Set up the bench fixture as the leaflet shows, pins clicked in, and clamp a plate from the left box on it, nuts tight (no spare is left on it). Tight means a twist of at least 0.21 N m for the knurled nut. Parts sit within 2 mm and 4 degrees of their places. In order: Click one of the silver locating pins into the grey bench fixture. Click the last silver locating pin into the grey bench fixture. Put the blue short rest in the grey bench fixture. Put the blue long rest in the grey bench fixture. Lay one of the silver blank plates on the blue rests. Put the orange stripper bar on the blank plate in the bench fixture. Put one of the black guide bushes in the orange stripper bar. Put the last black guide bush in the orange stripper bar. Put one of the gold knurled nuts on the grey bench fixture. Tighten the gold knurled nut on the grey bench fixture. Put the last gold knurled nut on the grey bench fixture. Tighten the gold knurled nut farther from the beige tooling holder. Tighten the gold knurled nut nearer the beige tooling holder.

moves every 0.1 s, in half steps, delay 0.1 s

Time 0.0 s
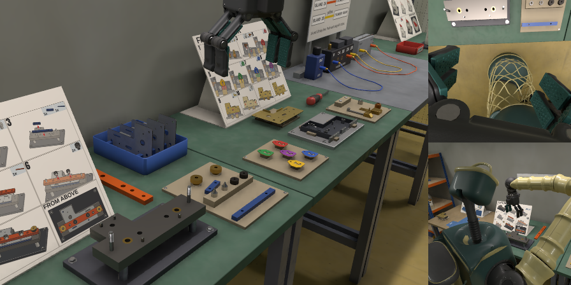C525 R515554439499600500584500555112e609488514

hold
B500500505
B500500517
B500500533
R497502495 B500500547
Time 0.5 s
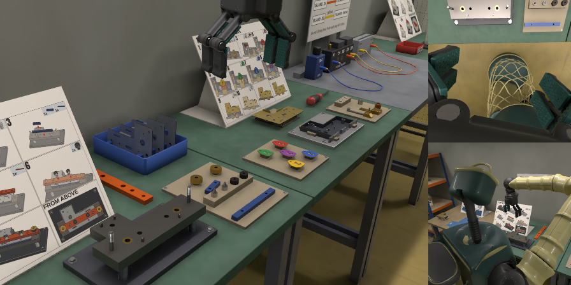C525 R513554433499600500581500559112e602489513

B500500559
B500500566
R499498498 B500500568
B500500567
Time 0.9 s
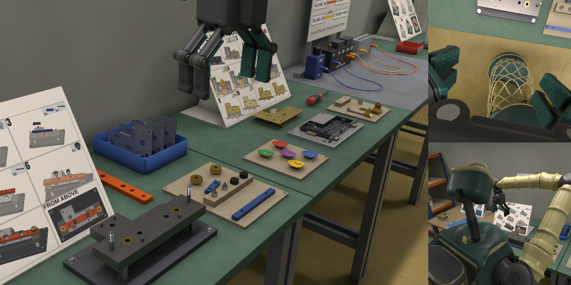C525 R504554408499600500568500573112e576488503

B500500560
B500500549
R501500502 B500500534
B500500518
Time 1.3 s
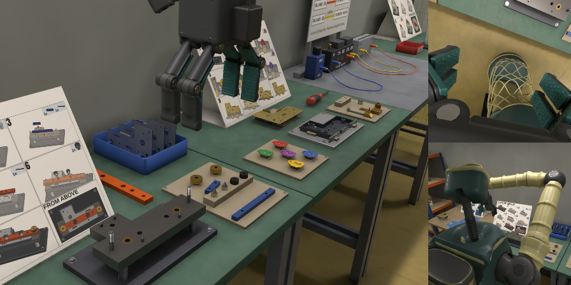C525 R501554388500600500556500583112e558488493

R503500504
R503498504
hold
R500500500
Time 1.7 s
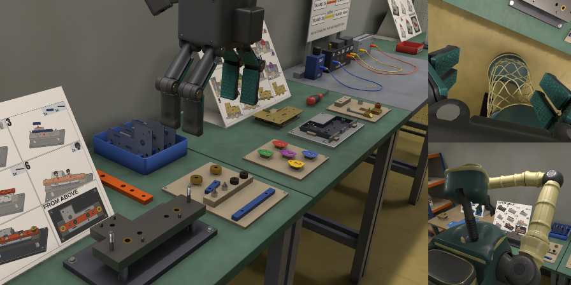C525 R501554387499600500555500583112e557488493

hold
hold
R500498500500500500460
R501496504500502500460
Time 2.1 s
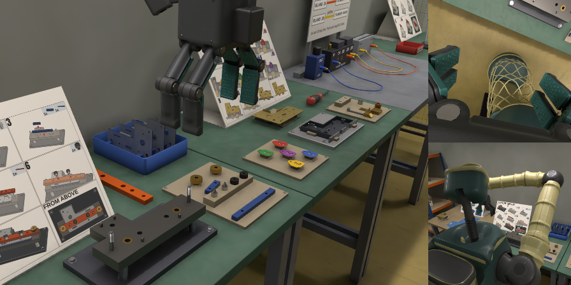C525 R501554387499600500555500583109e557488493

R500496512500504500460
R503512534500510500460
R504528554500518500468
R506544572500526500500
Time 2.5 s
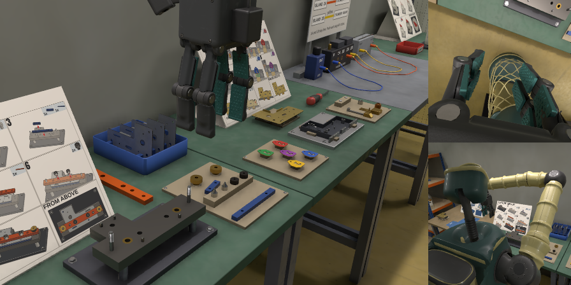C525 R501557394499600500562500578036e561489498

R506554582500530500500
R505560587500530500500
R506560586500530500500
R506560584500530500500
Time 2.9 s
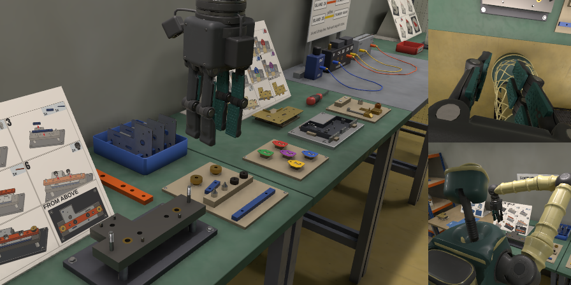C525 R502570413499600500578501562036e568494512

R506560584500532500500
R504562585502532500500
R506562584502530500500
R506564584500530500500
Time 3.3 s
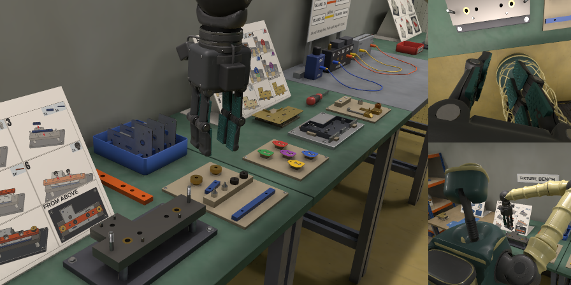C525 R504583431499600500591500542036e577499523

R504562585500532500500
R506562582500532500500
R506562582502530500500
R506562582502530500500
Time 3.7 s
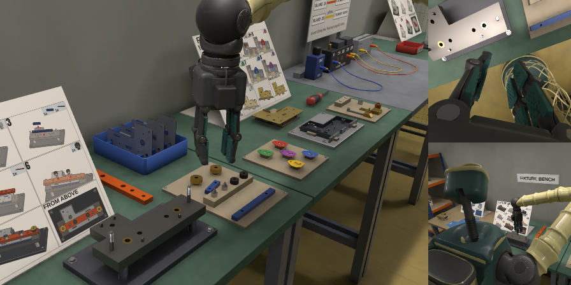C525 R505597450500600500598500520036e585506533

R504564583500532500500
R504566583500530500500
R506566582502530500500
R505564580502530500500
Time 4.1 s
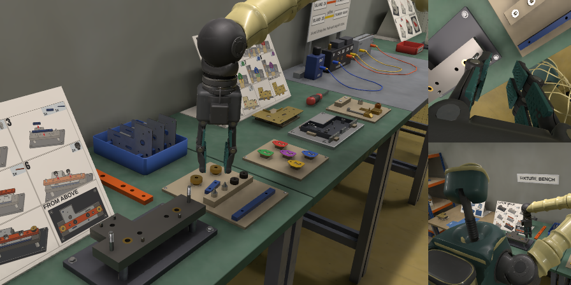C525 R506612469500600500600500496036e592513541

R505566577500530500500
R504566573500530500500
R504562562502526502500
R503550538502518502500e509528513
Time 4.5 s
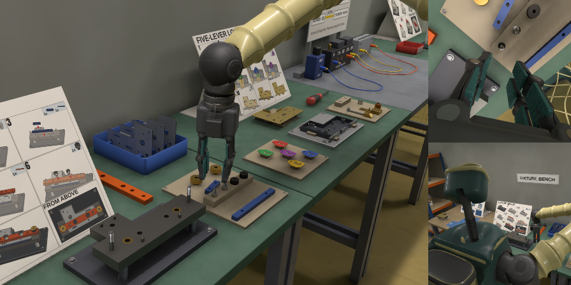C525 R507627485500600500597500475036e598520546

R501532516500510500500e502524508
R501514504
R500504500
hold
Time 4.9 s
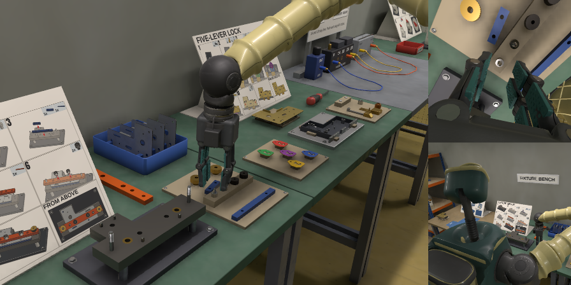C525 R507631487500600500595500470036e598523547

hold
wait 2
R499498496
hold
hold
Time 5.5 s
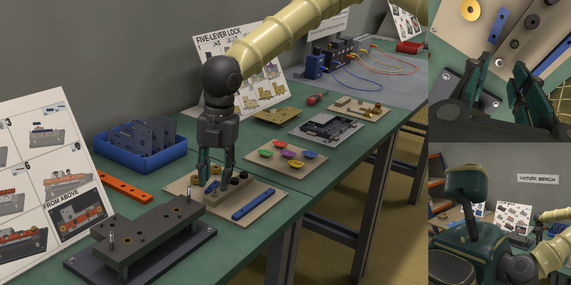C525 R507631486500600500596500470036e598523547

hold
R501506506500500502490
R500514508
R501522506
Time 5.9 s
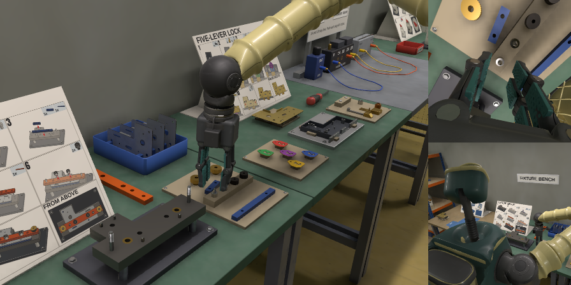C525 R507632487500600500596500470026e598524547

R500526502
R500526500
R500520500
R500510500
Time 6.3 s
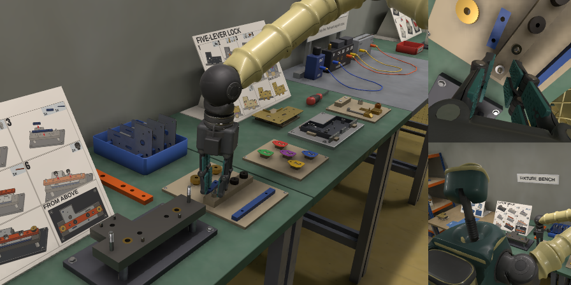C525 R507637488500600500596500470026e597527548

hold
hold
R500498498502500500495
hold
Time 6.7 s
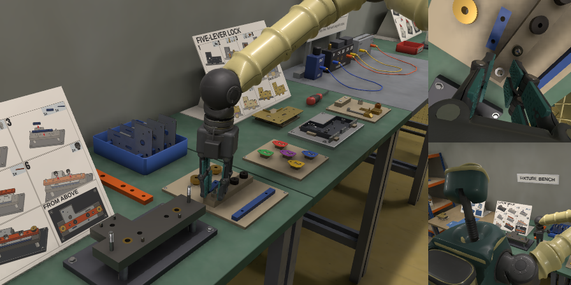C525 R507638488500600500596500470026e596527547

hold
hold
R500500500500500500479
hold
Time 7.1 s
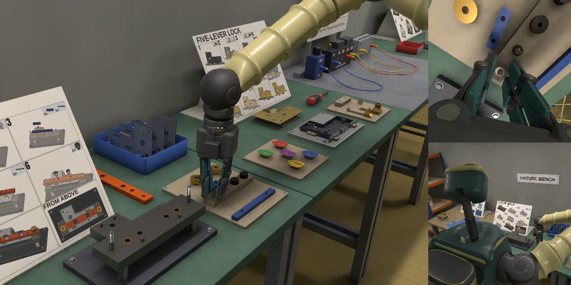C525 R507638488500600501596501470018e596526547

hold
R500504500
hold
hold
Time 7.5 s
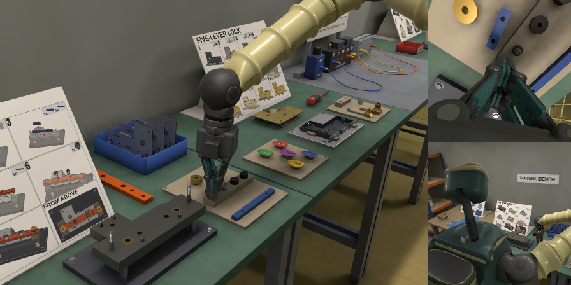C525 R507638488500600501596500470000e596526547

R500498500500500500520
R500496500
hold
hold
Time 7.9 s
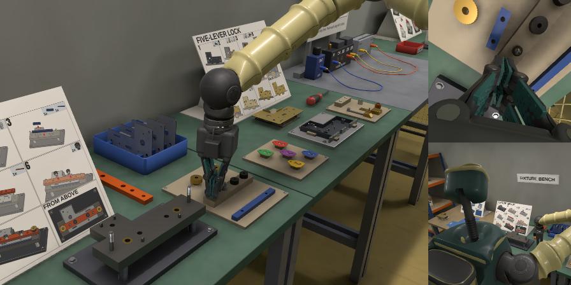C525 R507637488500600501596501470021e597526547

hold
hold
hold
R500504498
R498508498498500498495
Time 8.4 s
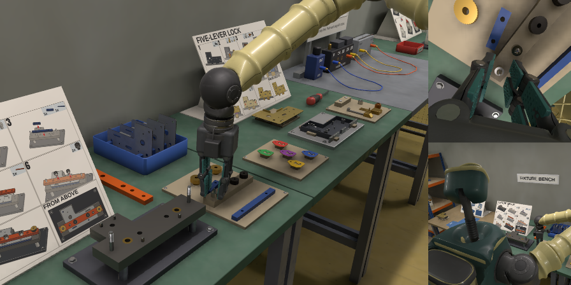C525 R507638488500600501596501470026e596526547

R498506498
hold
hold
R500500500500500500479
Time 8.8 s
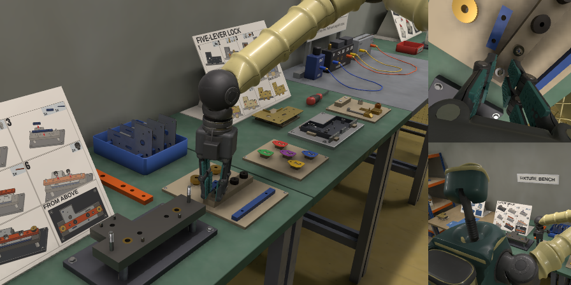C525 R507639488500600500596499470021e596527547

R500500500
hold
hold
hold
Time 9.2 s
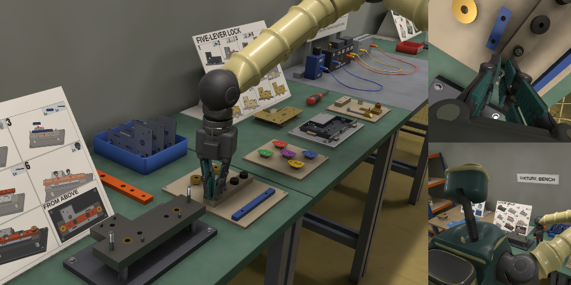C525 R507639488501600500596499470009e596527547

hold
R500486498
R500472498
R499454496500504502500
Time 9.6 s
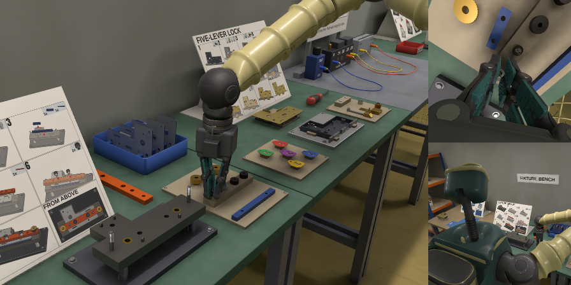C525 R507636488500600500596500470010e597526547

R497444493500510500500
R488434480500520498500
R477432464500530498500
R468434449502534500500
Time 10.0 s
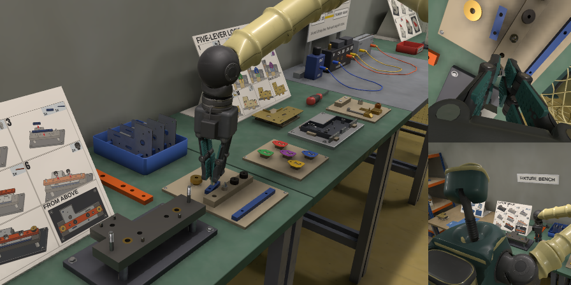C525 R504622483500600499590500457009e596518545

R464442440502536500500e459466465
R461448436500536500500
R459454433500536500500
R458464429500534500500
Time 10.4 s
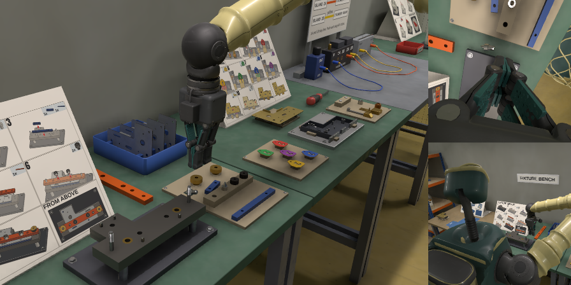C525 R496610470500600500575500434000e586510536

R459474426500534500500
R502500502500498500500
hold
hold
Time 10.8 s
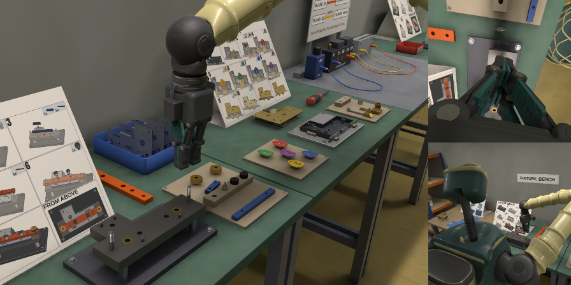C525 R494608466500600500571500429000e583508533

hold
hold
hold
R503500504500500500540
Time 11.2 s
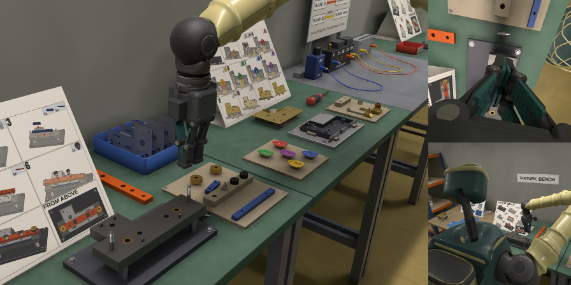C525 R493608465500600500571500430000e583508533

hold
hold
hold
hold
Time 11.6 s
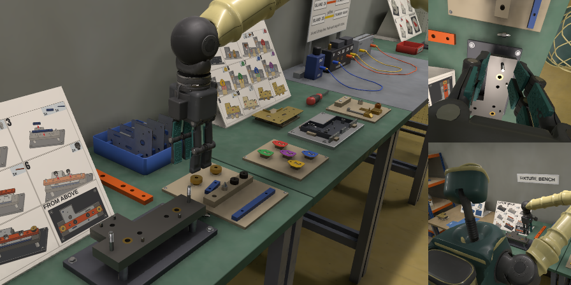C525 R494608466500600500571500430040e583508533

hold
hold
hold
R500492500500494500490
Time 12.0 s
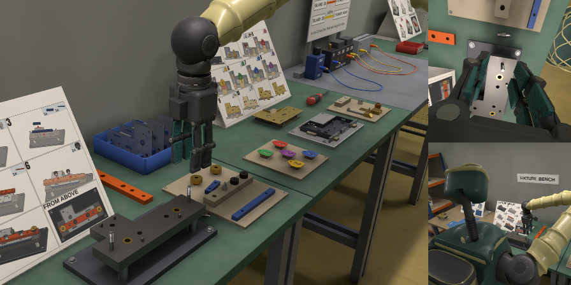C525 R494608466500600500571500430040e583508533

R502484502500486500500
R507480503500476500500
R511482504500468500500
R518490507502464500500
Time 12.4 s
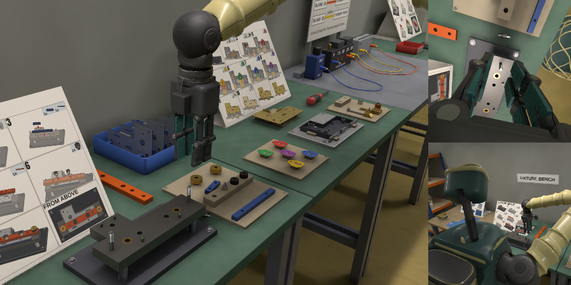C525 R495605467500600500582500443030e586508535

R520498510502462500500
R520506510500462500500
R520514508500462500500
R518518507502462500500
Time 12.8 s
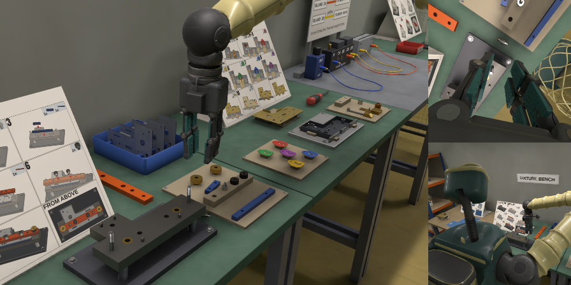C525 R499606469500600501595501469030e590510538

R515520505502462500500
R513522504500462500500
R511524502500464500500
R509524502500464500500
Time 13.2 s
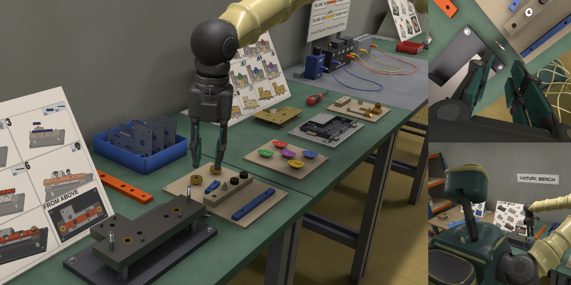C525 R502611470499600502600501497030e591514540

R506524501502462500500
R506524501502462502500
R506526501500462502500
R504526501500464500500
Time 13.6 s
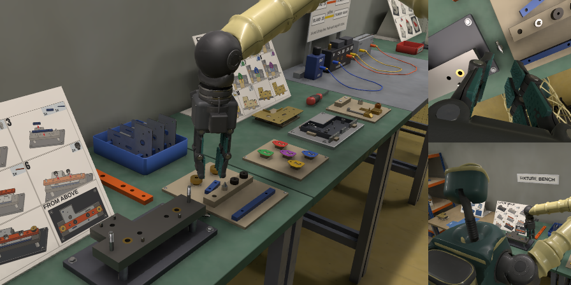C525 R504616470498600502597501526030e591517542

R502526500500464500500
R502526498500462500500
R502526498502462500500
R502526500502462502500
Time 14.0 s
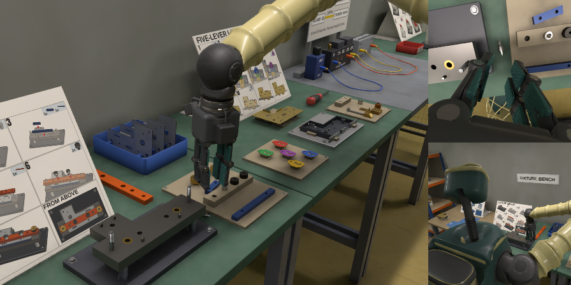C525 R504622470498600502585501552030e590521542

R502526500500462502500
R502524500500464500500e499524506
R502528500502466500500
R500542498500472500500
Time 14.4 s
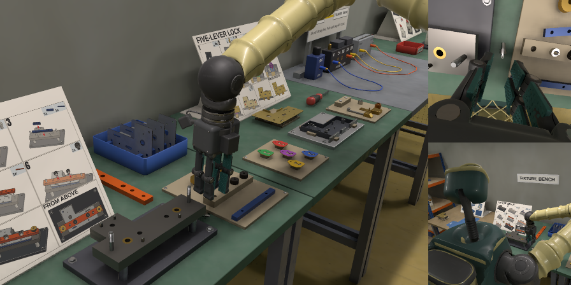C525 R505628470497600502568500573030e589526543

R500552498500482500500
R502550500500492500500
R500536500
R500518498
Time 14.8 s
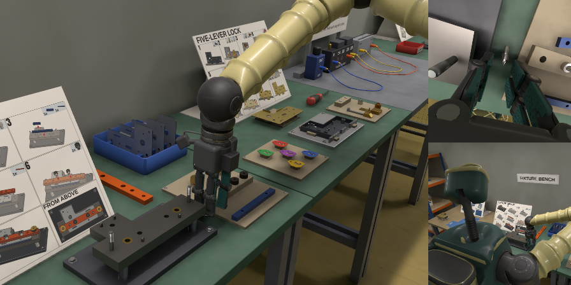C525 R505638470497600502561500579030e587531543

hold
R500500500
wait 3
R502500500500500500490
R503504504
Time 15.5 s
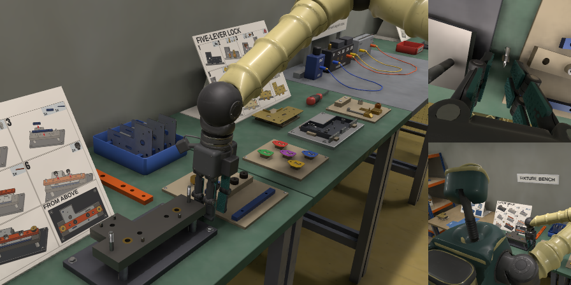C525 R505639470497600502561500579030e587532543

R503508504
R502510502502500500500
R500510500
R500510498
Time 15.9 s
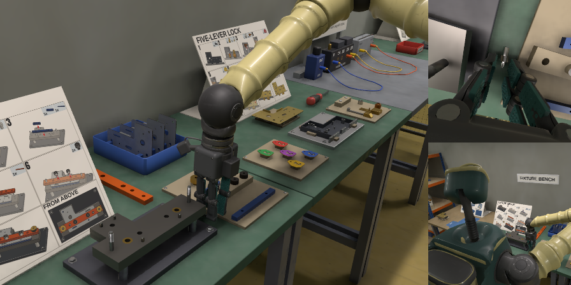C525 R505641471497600503561500579020e586532543

R500508500
R500508500
R500508498
R500510498
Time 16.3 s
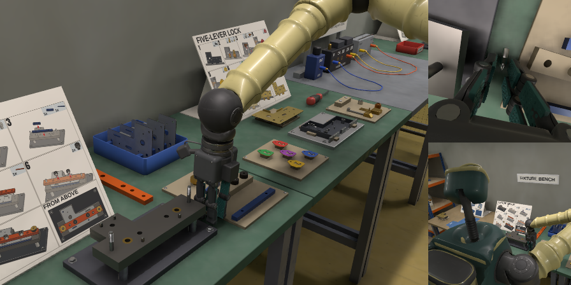C525 R505643471497600503561500579020e586533543

R500510500
R500508500
R500506498
hold
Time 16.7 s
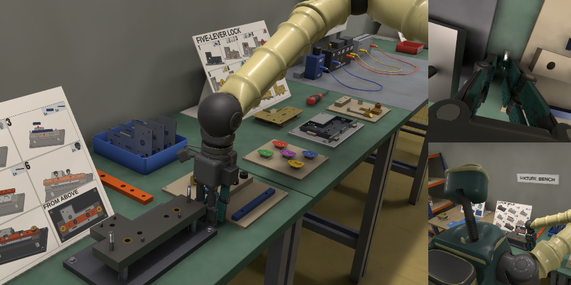C525 R505645471497600503561500579020e585534543

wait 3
R500500500
hold
hold
R502500500500500500480
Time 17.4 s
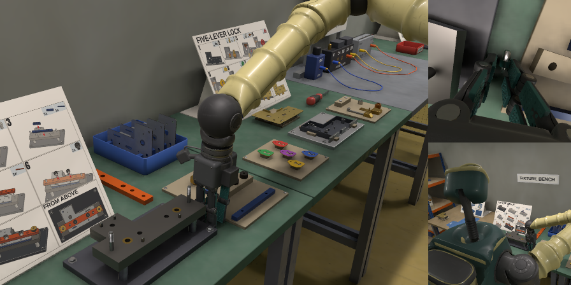C525 R505645471497600503561500579020e585534543

hold
R500500500
hold
hold
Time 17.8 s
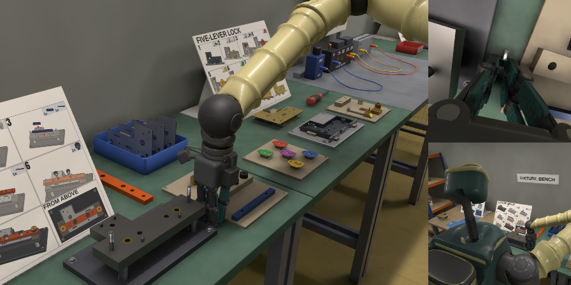C525 R505645471497600503561500579013e585534543

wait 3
R500486500
R500474500498500500500
R500466498492506500500
R500466498485512497500e528506517
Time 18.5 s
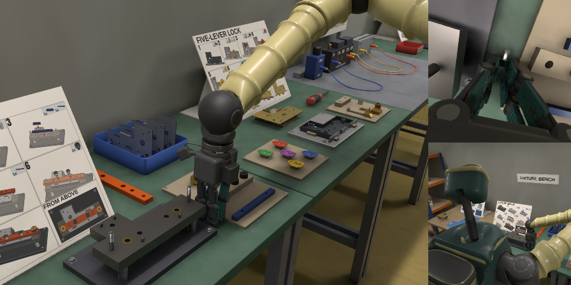C525 R505642471497600501562501579013e588533544

R500468500477516496500
R502472498471520497500
R502472498471522495500
R500472498471522495500
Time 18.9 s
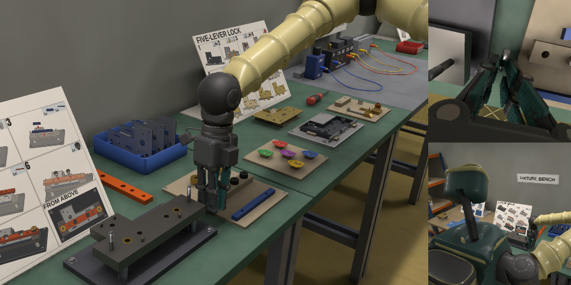C525 R505635470498599484572512569013e596537549

R499472496471522495500
R499470496469522496500
R499470496469522496500
R497472496471522497500
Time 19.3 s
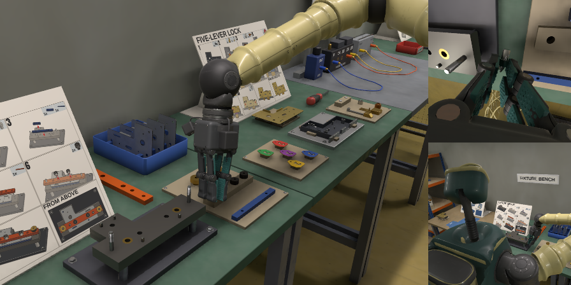C525 R505629470497593463582523552013e605542554

R497472494471522497500
R497472493471520495500
R495470493469520496500
R493472493469522498500
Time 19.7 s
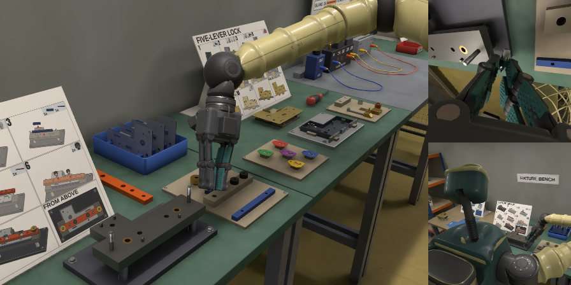C525 R505622469492583444590530532013e613548557

R492474491471522497500
R492474489471522495500
R489474488469522496500
R488476488469522498500
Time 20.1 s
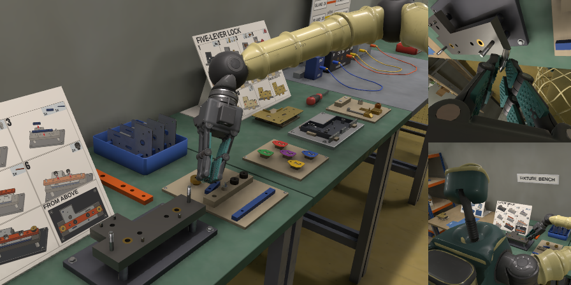C525 R503616467484569429594532509013e619555559

R486476489471522497500
R485478487471522497500
R482482483469522498500
R481484483469522496500
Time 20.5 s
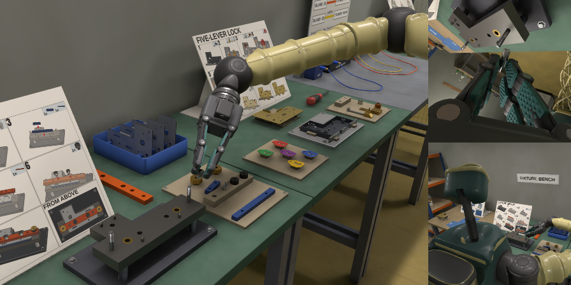C525 R500611464472553420595529487013e623563560

R479486484471522495500
R479490484471522497500
R478496482471522497500e511566494
R476502482469522498500e515584491
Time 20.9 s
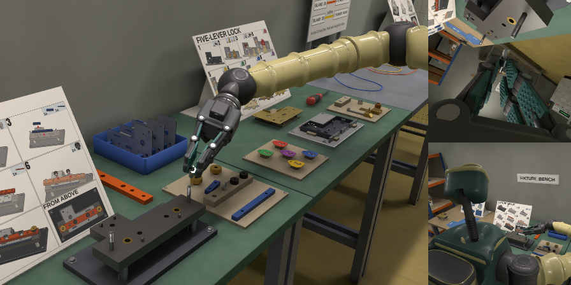C525 R495609460460535415592521466013e626573560

R479510484469522498500e518594486
R481514487469522498500e521600482
R486518490471522497500e526604477
R490522492471522497500e532604474
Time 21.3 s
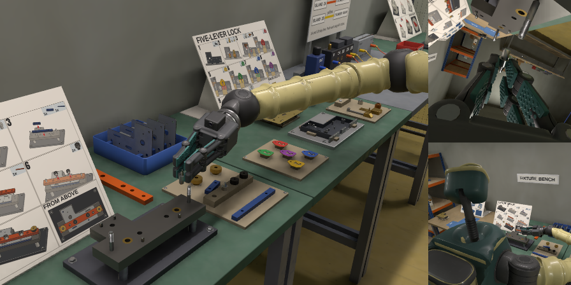C525 R490611458447518417585509448013e630593556

R495524495477516498500e528584476
R500522498487510498500e521558482
Re512530489
R500504498498502500500
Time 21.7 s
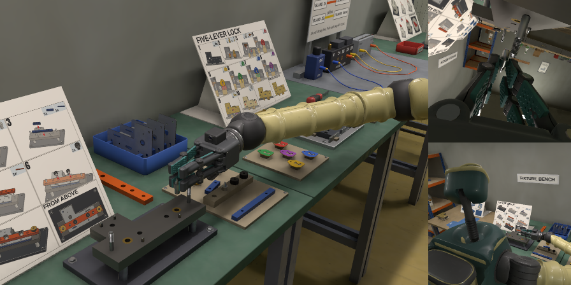C525 R490616457439508421579499439013e634606552

hold
hold
hold
R500504498
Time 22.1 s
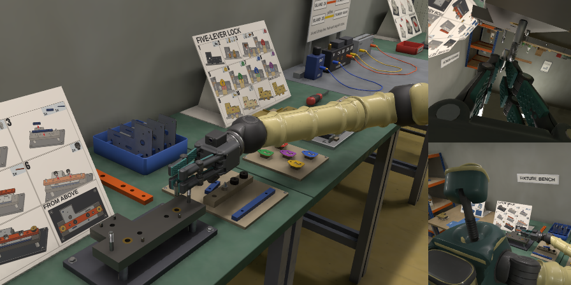C525 R489616457439507421579499439013e634607552

R502508498
R502510498498500500500
R500510498e506528489
R500510498498500502500
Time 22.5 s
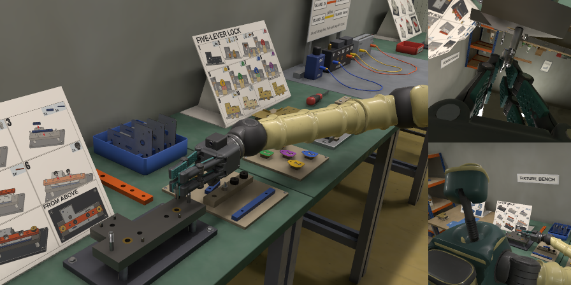C525 R490618457439506421579499439013e635610550

R502512498
R500510498
R500512498e500516492
R500512498e502518491
